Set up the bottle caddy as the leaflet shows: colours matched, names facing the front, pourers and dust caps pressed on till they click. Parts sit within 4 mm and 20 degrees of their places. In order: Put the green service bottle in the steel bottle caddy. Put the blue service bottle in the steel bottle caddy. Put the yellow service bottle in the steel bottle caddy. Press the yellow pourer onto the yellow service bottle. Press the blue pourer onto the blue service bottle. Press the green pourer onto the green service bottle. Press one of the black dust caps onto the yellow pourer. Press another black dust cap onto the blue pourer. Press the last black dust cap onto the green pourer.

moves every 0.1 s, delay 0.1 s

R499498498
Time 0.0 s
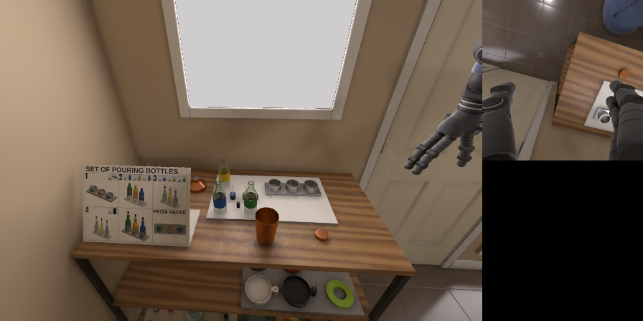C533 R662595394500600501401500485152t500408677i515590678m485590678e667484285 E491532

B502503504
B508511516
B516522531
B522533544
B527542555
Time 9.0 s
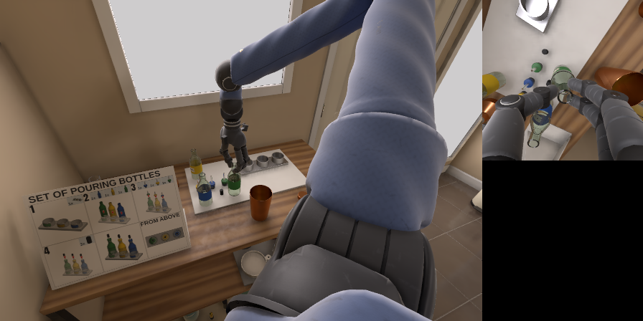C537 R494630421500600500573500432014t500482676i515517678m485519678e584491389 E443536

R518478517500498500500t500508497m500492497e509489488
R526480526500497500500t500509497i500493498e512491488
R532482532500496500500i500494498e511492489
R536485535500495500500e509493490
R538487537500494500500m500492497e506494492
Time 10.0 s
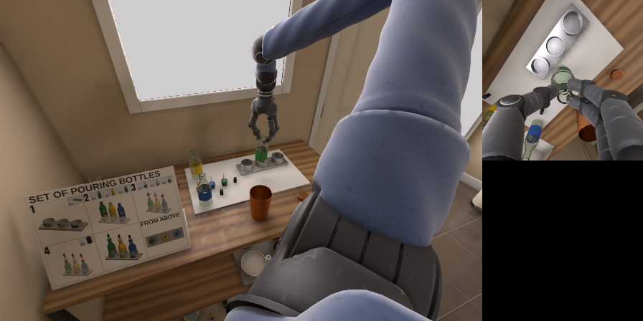C537 R527617455499600499584500446014t500482676i515517678m485518678e592481378 E443536

R539498539501494499500
R537501537501494499500
R534504534501495500500
R529505528501496500500
R523506522501497499500
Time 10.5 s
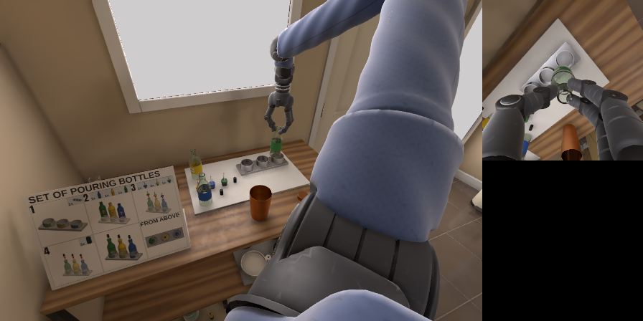C537 R546618475499600499589500455014t500482676i515517678m485518678e589483381 E443536

R512506511501498499500
R503505502
R500501498
hold
hold
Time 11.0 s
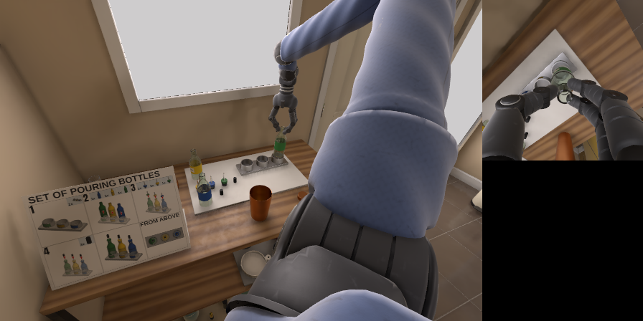C537 R551621480500600500590500457014t500482676i515517678m485518678e588486384 E443536

hold
hold
R499500500
R498501501
R498501502
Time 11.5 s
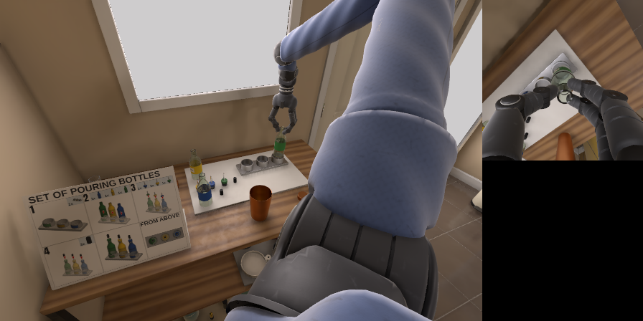C537 R551622481500600500590500457014t500482676i515517678m485518678e587486384 E443536

R499501501
R500501499
R500502498501503500500
R500503498501507500500
R500503498500509500500
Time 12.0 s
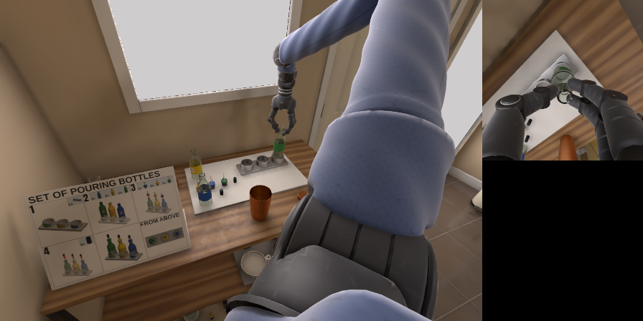C537 R550624481500600500589500454014t500482676i515517678m485518678e587488385 E443536

R501502499500510500500
R501500499500511500500
R501499498500512500500
R500499497500512500500
R500500497500512500500
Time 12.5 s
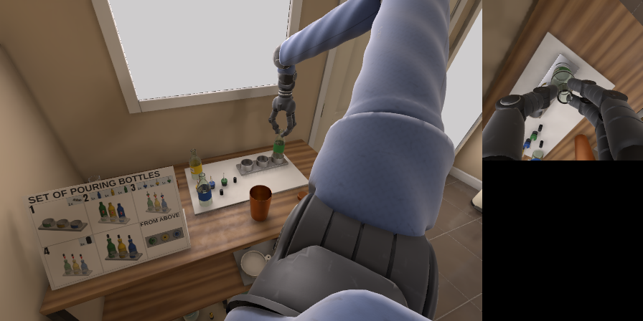C537 R550626481500600500578500437014t500482676i515517678m485518678e590491386 E443536

R500500498500511500500
R501500499500511500500
R501501498500510500500
R500502498
R500503498
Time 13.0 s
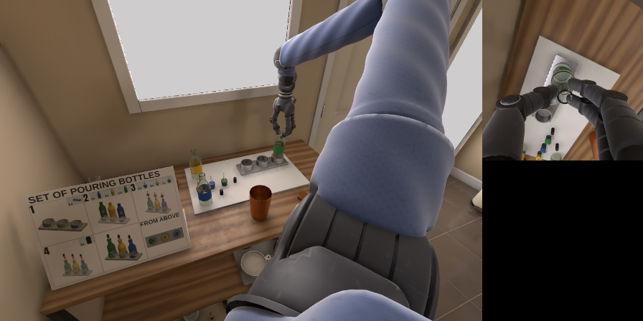C537 R550628481500600500564500423014t500482676i515517678m485518678e592495387 E443536

R500503498
R500504498
R500503498
R500503498
R500503498
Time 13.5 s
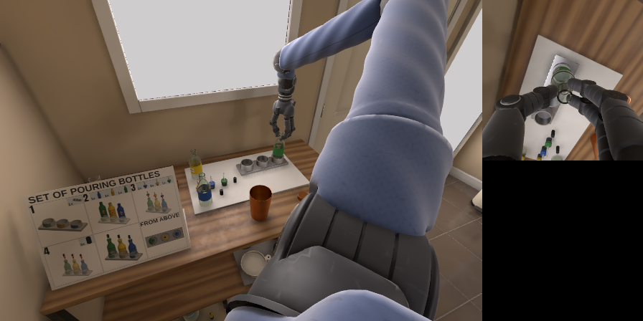C537 R550631481500600499564500423014t500482676i515517678m485518678e592497387 E443536

R500503498
R501501498
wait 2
R501500498t500507498i500495499m500494498
Rt500503499i500498499m500498499
Rt500499500i500501500m500501500
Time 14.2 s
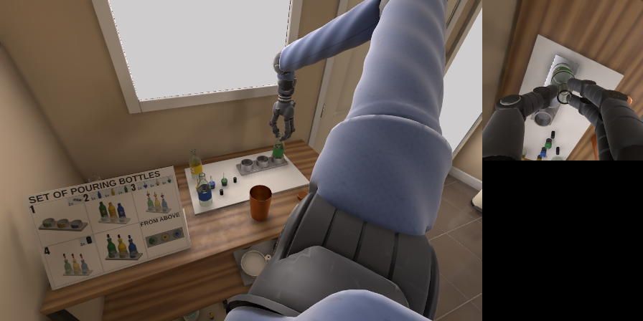C537 R550632482500600500564500423014t500481676i515516678m485518678e592498388 E443536

Rt500498500i500502500m500502500
Rt500497500i500503500m500503500
R500498498t500496500i500505500m500504500
R500493498t500488500i500512500m500512500
R500487498t500486500i500514500m500513500
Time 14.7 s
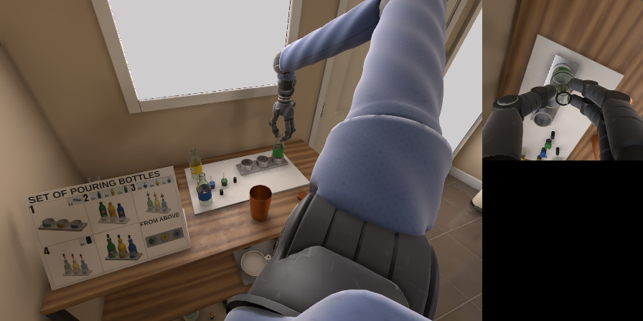C537 R550632481500600500564500423022t500477677i515521678m485522678e592498388 E443536

R500480498t500489500m500510500
R499476497t500495500
R493476492500495500500
R485479485500490500500
R477483478500485500500
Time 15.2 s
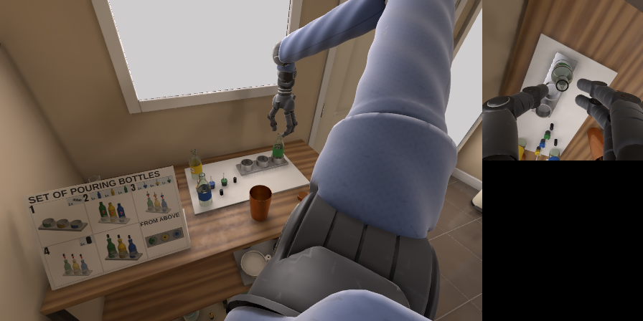C537 R548622479500600500568500427047t500465677i515533678m485534678e592492385 E443536

R471487472500480500500
R466489468500477500500i500501500
R463492465500474500500
R459493462499471501500
R458495461499470501500
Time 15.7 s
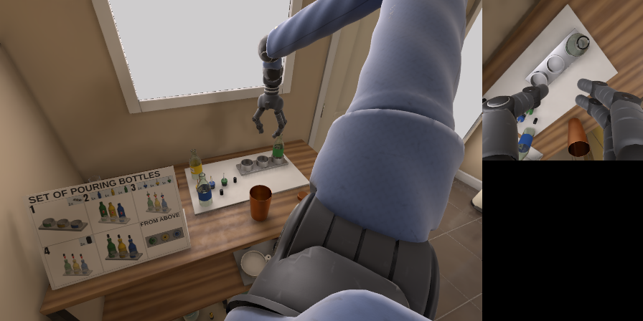C537 R531617464501600501592500460047t500465677i515534678m485534678e588481380 E443536

R455497460499468501500
R456499459499467501500
R455500459499466501500
R455501459499466501500
R454502459499466501500
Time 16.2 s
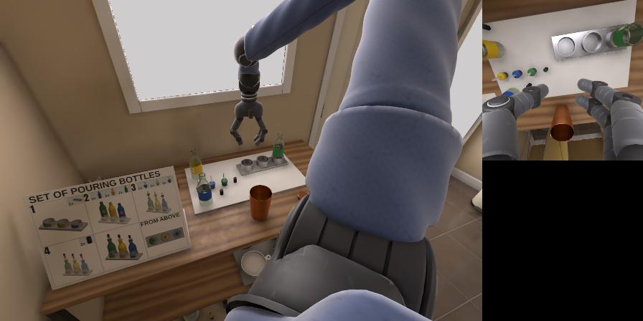C537 R507617443501600501598499521047t500465677i515534678m485534678e578472378 E443536

R456503459499467501500
R456504459499467501500
R457504460499468501500
R458505462499471501500e475501509
R460506465499473501500e485514516
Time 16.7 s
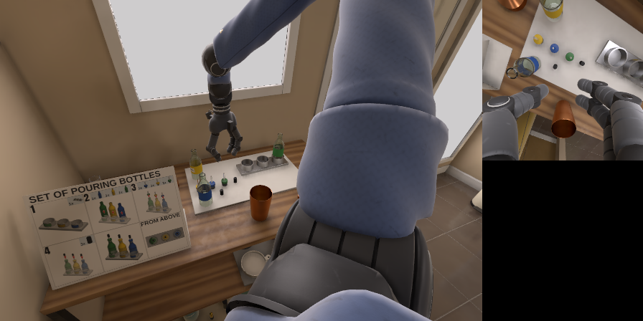C537 R483619422501600500568499573047t500465677i515534678m485534678e563466379 E443536

R464506469499476501500e486515516
R469506473499479501500e479507511
R473506478500483501500e477502508
R479505483500487501500e482502506
R489503490499493501500e491503505
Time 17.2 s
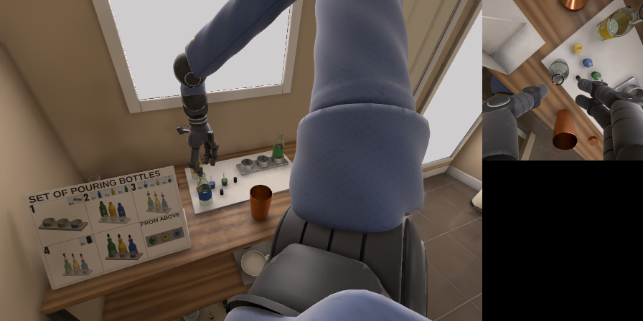C537 R466623408501600501535499594047t500465677i515534678m485534678e550468384 E443536

hold
R501498499
hold
R500500498t500505500i500496500m500496500
R499508499m500495500
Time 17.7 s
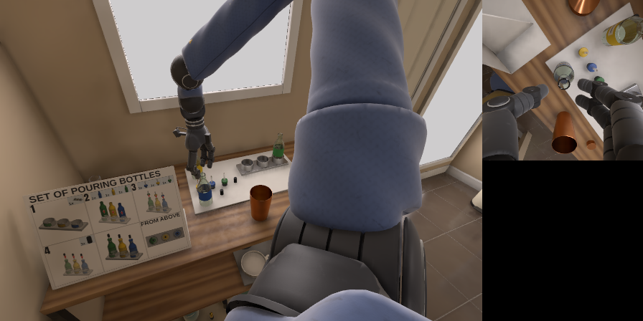C537 R464624406500600500531500595047t500465677i515534678m485534678e548468385 E443536

R498517499501500500500t500506500i500496500
R499521499t500506500i500496500m500495500
R500520499t500505500i500496500m500495500
R501513499t500505500i500496500
R501506498t500505500i500496500m500495500
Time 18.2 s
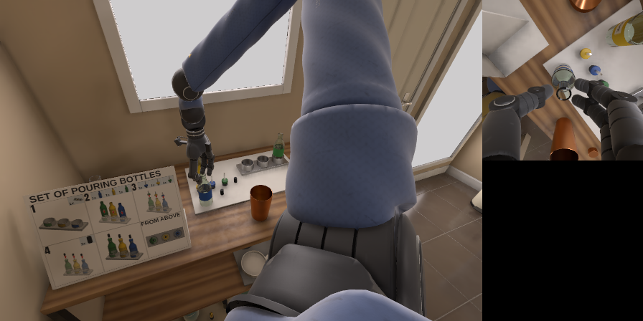C537 R464634407501600500531500595031t500473677i515528678m485526678e544472389 E443536

Rt500505500i500496500m500496500
Rt500505500i500496500m500496500
Rt500505500i500496500m500495500
Rt500505500i500496500
R500499499t500506499i500496500m500495500
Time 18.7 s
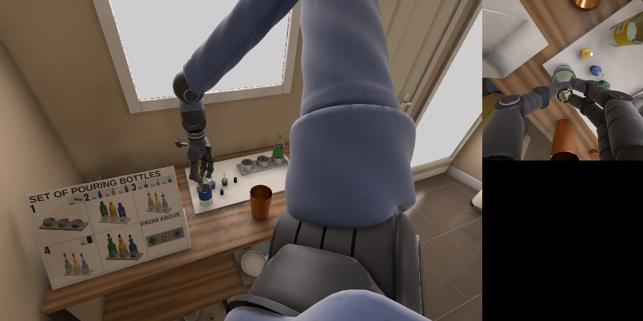C537 R464635407500600500531500595019t500480677i515522678m485520678e543474390 E443536

Rt500500499i500501500m500495500
Rt500503499i500499500m500499500
R500498498t500506498i500496499m500497499
R500495498t500509497i500495498m500497498
R500490498t500507498i500496499
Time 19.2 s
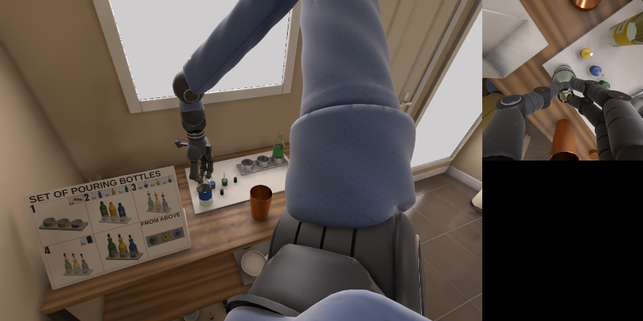C537 R464635407500600500531500595016t500482677i515522678m485518678e543474390 E443536

R500483499i500495499m500495498
R502477500
R509473504500502500500t500507497i500494498
R517473510500504500500t500508497m500494498
R526475517500506500500t500509496i500493497m500493497
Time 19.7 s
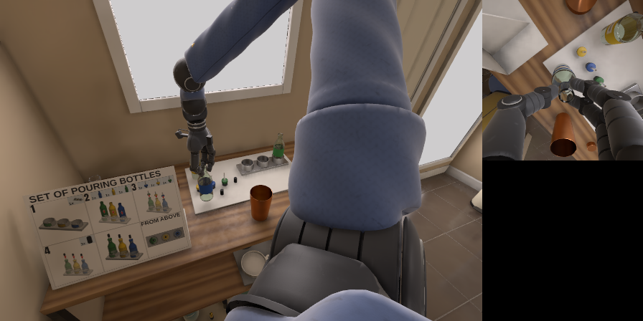C537 R466625408500600500533500594015t500483677i515522678m485519678e549469386 E443536

R531476523500507500500
R535478527500508499500
R536481531500509499500i500493498
R537485536500510499500
R537489540500510499500
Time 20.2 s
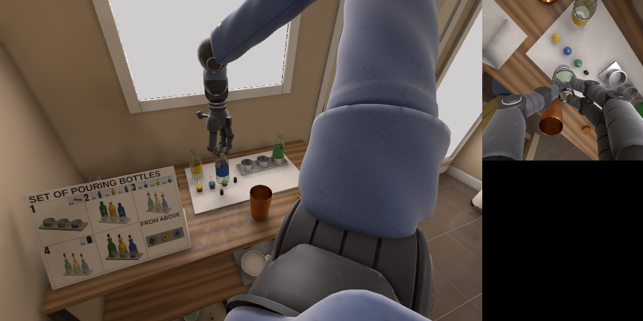C537 R484615423499600500546501589014t500483676i515521678m485518677e565467380 E443536

R534494542501510499500
R531499544501510499500
R529503545501510499500
R527506545501509499500
R523507541501508499500
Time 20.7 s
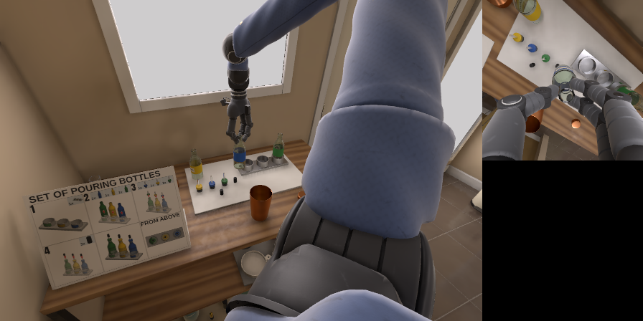C537 R501614447499600499562501578014t500484676i515522678m485518677e572471380 E443536

R519508537501507500500
R515509530501506500500
R512509523502505499500
R507508512
R502506503
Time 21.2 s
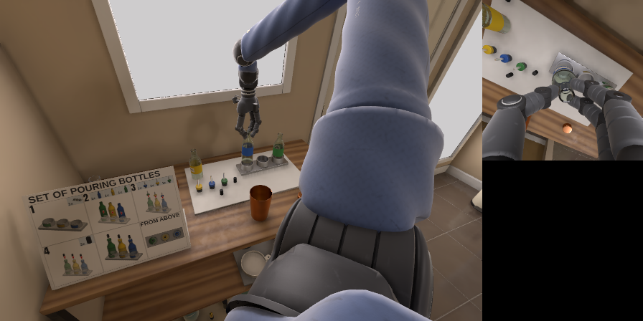C537 R509620465500600500570500571014t500484676i515522678m485518677e570478386 E443536

hold
R500499498
R500498498
hold
hold
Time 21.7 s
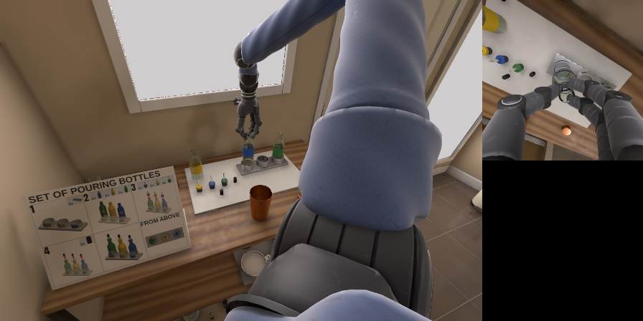C537 R509622465500600500570500571014t500484676i515522678m485518677e570479387 E443536

R499499499500503500500
R497501499500506500500
R496502499500507500500
R498501499500508500500
R500501499500509500500
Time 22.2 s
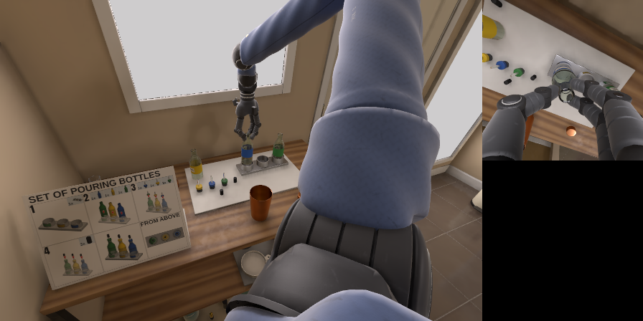C537 R508623466500600500576500565014t500484676i515522678m485518677e570481388 E443536

R500502499500509500500
R500503499501509500500
R501503498501510500500
R501501498500512500500
R501500499500512500500
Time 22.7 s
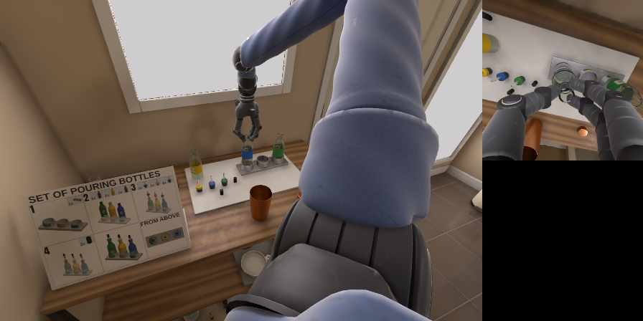C537 R508626466500600500587500550014t500484676i515522678m485518677e572484390 E443536

R500500499500512500500
R500500498500512500500
R500499498500512500500t500508497i500492497m500493498
R501499498501512500500
R501500499501512500500
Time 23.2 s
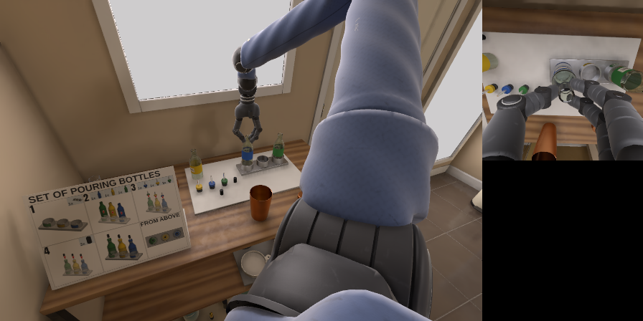C537 R508626466500600500596500529014t500484676i515521678m485518677e574487391 E443536

R501502499500509500500
R500503498
R500504498500501500500
R500503498
R500503498
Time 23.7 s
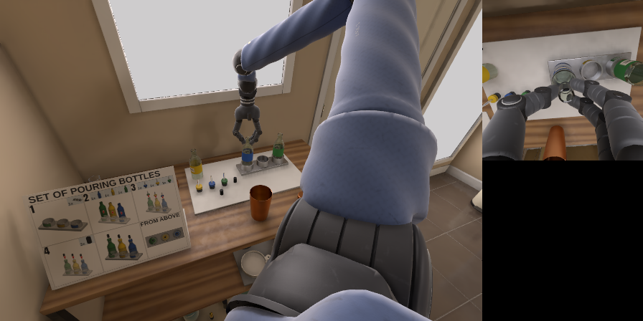C537 R508629466500600500598500518014t500483676i515521678m485518678e576490392 E443536

R500503498
R501503498
R501503499
R500503499
hold
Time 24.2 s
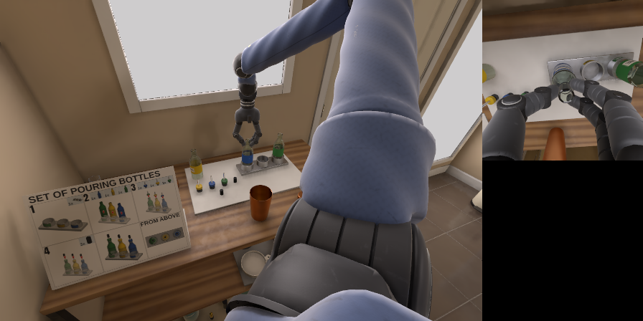C537 R508632466500600500598500519014t500483676i515521677m485518678e575492393 E443536

R500498499
hold
hold
hold
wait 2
Rt500508497i500493498m500494498
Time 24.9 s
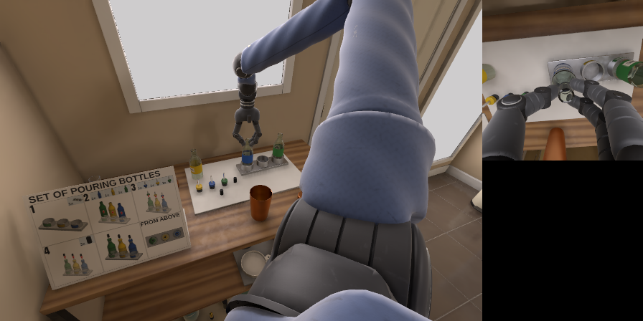C537 R508632466500600500598500519014t500483676i515521677m485518677e575492393 E443536

Rt500504499i500497499m500497499
R500498498t500499500i500501500m500501500
Rt500498500i500502500m500502500
Rt500497500i500503500m500503500
Rt500497500i500504500m500504500
R501497498t500489500i500509500m500509500
R501493498t500485499i500513500m500513500
R500487498t500487500i500509501
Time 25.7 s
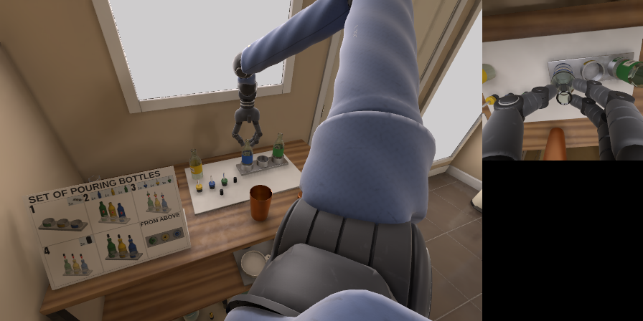C537 R508631466500600500598500519025t500477677i515526678m485523678e575492393 E443536

R500480498i500503500
R499475498
R492474495500497500500i500499500
R482476492500494500500
R472482489500491500500
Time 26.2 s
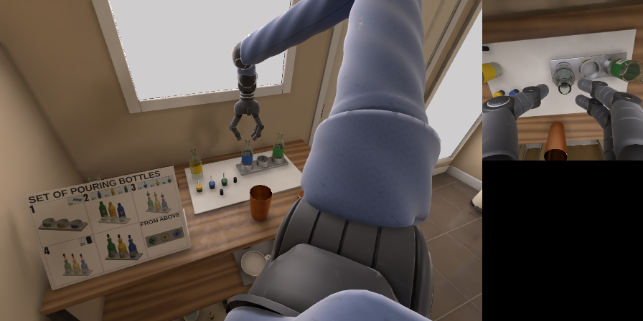C537 R507622466500600500598500520047t500465677i515534678m485534678e575486390 E443536

R464487488500489500500
R457493487500487500500
R451497485500485500500
R449502484500485500500
R448505484500485501500
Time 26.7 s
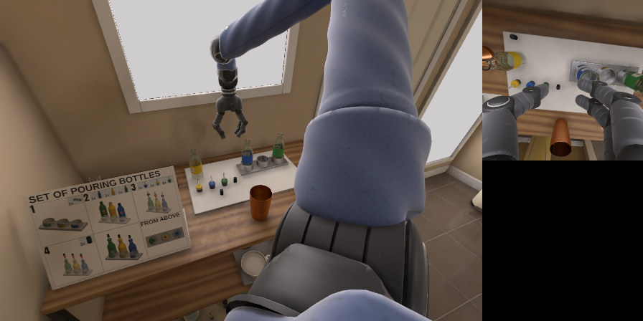C537 R487617460501600500591499541047t500465677i515534678m485534678e560480391 E443536

R448507485500484501500
R449509485500485501500
R451509486500486501500
R456509488500487501500
R464508490500490501500
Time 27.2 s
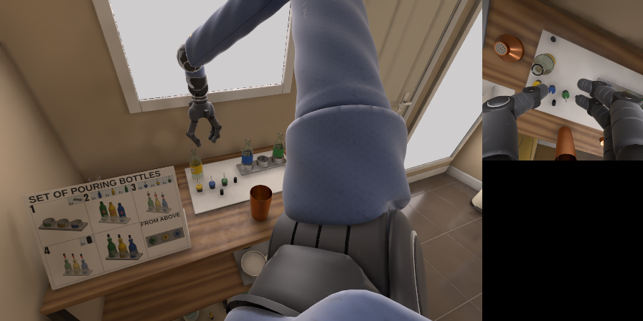C537 R459622452501600500576499564047t500465677i515534678m485534678e537478394 E443536

R474506492500492501500
R486502495
hold
hold
R500498499500500501500
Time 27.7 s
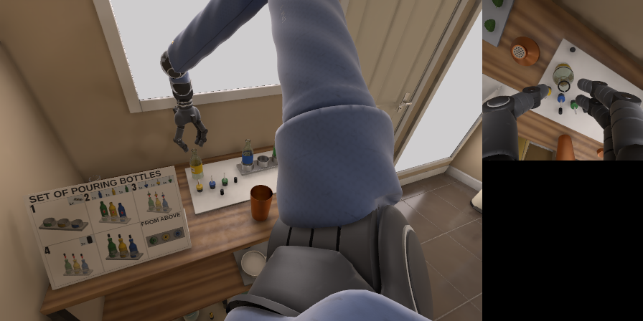C537 R447625449501600500568499573047t500465677i515534678m485534678e527479394 E443536

R499500499t500504500i500496500m500497500
R500506498t500505500i500495500m500496500
R500514498t500505500i500495500
R501519498t500505500i500495500m500496500e497517511
R501519498t500505500i500495500m500496500
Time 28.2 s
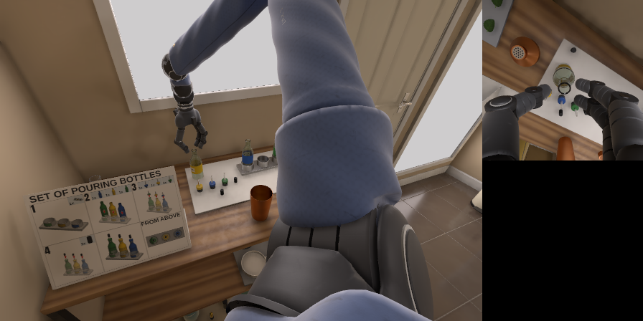C537 R447628449500600500568500573039t500469677i515530678m485531678e526481396 E443536

R501512499t500505500i500495500m500496500
R500506498t500505500i500495500m500496500
R500501498t500505500i500495500m500496500
Rt500505500i500495500m500496500
Rt500505500i500495500m500496500
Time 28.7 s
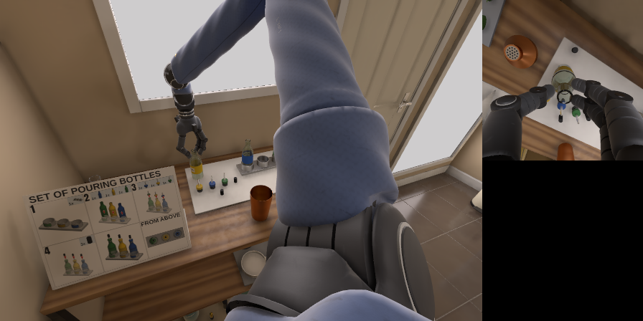C537 R447635449500600500568500573025t500476677i515523678m485525678e525485398 E443536

Rt500505500i500495500m500496500
Rt500505500i500495500m500496500
Rt500500499i500500499m500496501
Rt500499500m500496501
R501498498t500503499i500497499m500500499
R501494498t500508498i500494499m500499499
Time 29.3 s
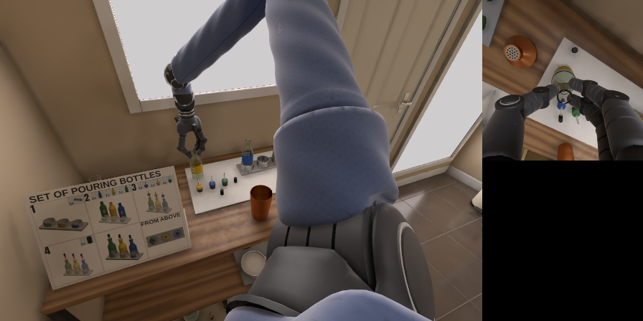C537 R447635449500600500568500573017t500480677i515519678m485519679e526485398 E443536

R500490498m500499498
R500483498t500508497i500494498m500496498
R502477499i500493497m500495498
R510471504500504500500t500508497i500492497
R519468510500508500500m500495499
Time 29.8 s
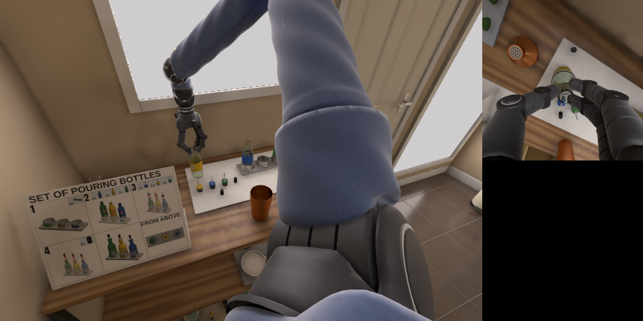C537 R448629449500600500568500573015t500482677i515519678m485520677e527482396 E443536

R529468516500512500500t500509496i500491497m500494498
R537469520500514500500t500510496
R542469523500517500500e529500498
R545469525500520499500e529502498
R548472525500522499500
